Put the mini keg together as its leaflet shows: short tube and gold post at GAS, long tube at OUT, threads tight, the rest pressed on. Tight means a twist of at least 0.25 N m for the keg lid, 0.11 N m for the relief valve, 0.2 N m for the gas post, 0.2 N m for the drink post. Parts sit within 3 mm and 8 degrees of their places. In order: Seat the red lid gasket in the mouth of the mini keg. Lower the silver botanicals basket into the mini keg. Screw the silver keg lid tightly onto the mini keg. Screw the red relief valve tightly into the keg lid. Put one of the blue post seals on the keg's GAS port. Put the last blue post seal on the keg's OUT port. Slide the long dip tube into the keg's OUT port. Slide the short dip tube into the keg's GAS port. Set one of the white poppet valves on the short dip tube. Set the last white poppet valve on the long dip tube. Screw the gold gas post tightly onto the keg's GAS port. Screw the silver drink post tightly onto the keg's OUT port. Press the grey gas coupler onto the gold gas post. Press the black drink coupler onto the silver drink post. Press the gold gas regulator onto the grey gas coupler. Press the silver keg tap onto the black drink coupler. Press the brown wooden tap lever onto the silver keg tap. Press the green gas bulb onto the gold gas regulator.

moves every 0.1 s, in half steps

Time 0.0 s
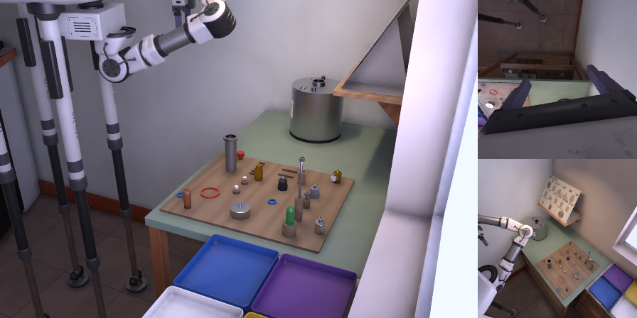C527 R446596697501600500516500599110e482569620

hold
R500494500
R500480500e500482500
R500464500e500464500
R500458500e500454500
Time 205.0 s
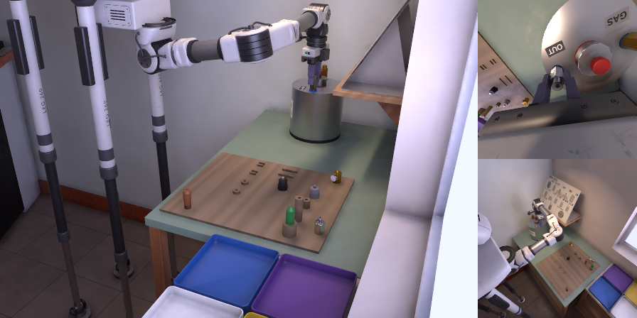C527 R562629650501600500567500574026e508578577

R502502501502614501500
R502502501500614500500
R502502501500614500500
R503502499500614500500
R503502499500616500500
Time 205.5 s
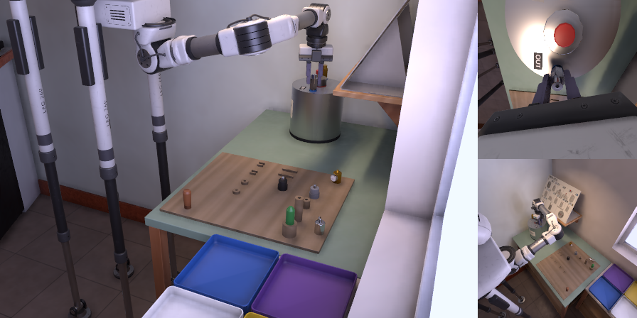C527 R562629650500600500599499483026e507573578

R503502499500616500500
R503500499500614500500
R503500499501614498500
R503500499501614498500
R503500499500614500500e502502501
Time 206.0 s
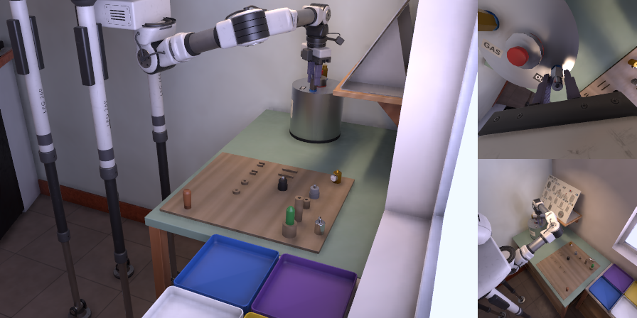C527 R562629650501600500547500411026e506567579

R503500499500614500500
R503500499500614500500e500498500
R503500499500614500500e501506498
R503500499500614500500
R503500499500614500500e499496502
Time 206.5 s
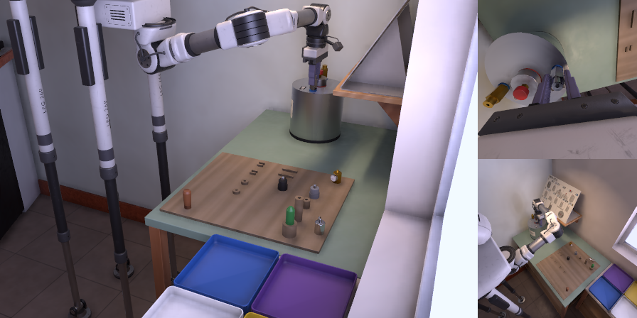C527 R562629650500600500441500419026e506568579

R501500498500616500500e501504498
R501500498500616500500
R501500498500614500500
R501500498500614500500e495478506
R502500501500606500500
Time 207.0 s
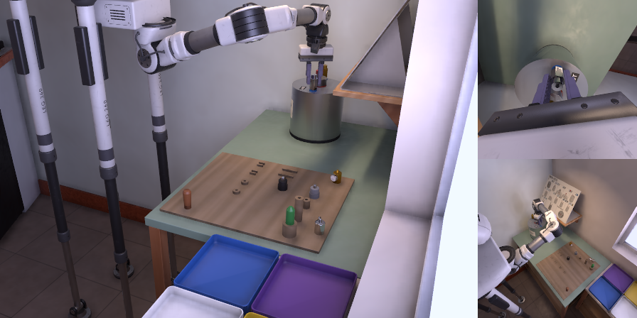C527 R562629650500600500400500507026e505565580

R502500501500570500500
hold
hold
hold
R501500498500500500515
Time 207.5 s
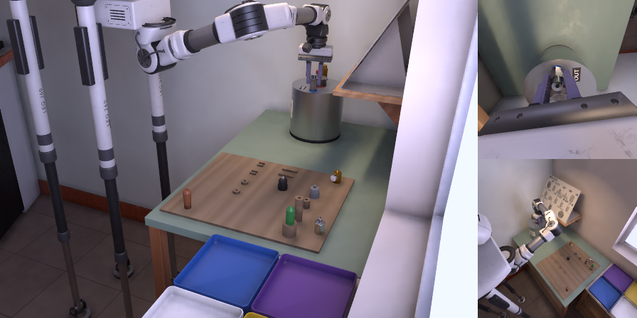C527 R562629650500600500404500528026e505563580

R501500498500500500507
hold
hold
R500500500500476500500
R499500502500434500500
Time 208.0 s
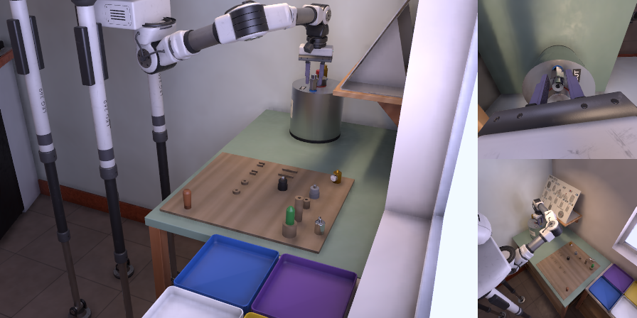C527 R562629650500600500403500523033e505563580

R500500500500402500500
R500500500500392500500
R500500500500390500500
R501500503500390500500
R502500501500390500500
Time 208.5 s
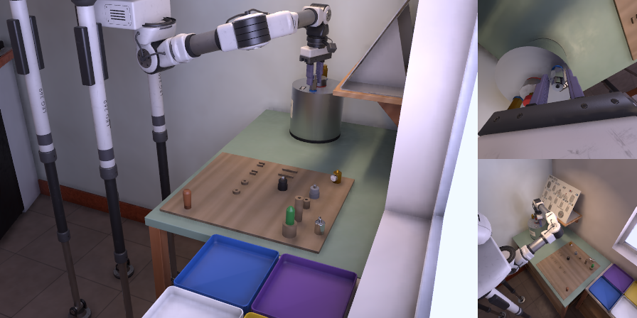C527 R562629650500600500430500429033e507569579

R500500500500388500500
R500500500500388500500
R500500500501390498500
R500500500500390500500e506528496
R500502500500390500500
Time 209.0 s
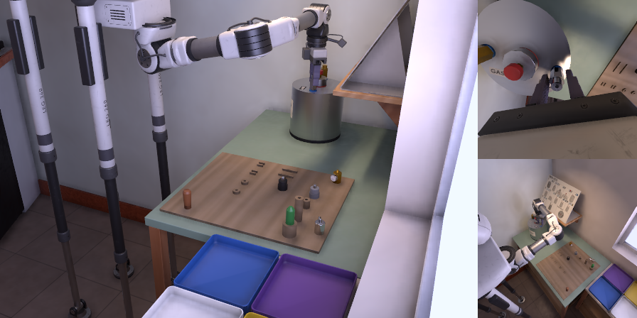C527 R562629650500600500521500402033e508575578

R499502502500390500500
R500500500500390500500
R500498500500390500500
R500500500500390500500
R500502500500388500500
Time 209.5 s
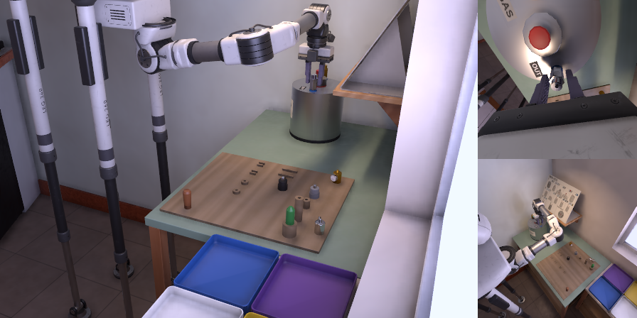C527 R563629650501600500588499453033e509580578

R500500500500388500500
R500500500500390500500
R500500500500390500500
R498500499500390500500
R498500499500390500500
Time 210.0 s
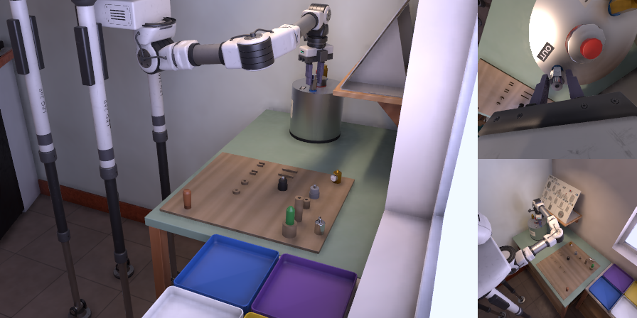C527 R562629650501600500588499548033e510583577

R500500500500390500500
R500500500500390500500
R500500500500390500500
R500500500500388500500
R500500500500388500500e504518502
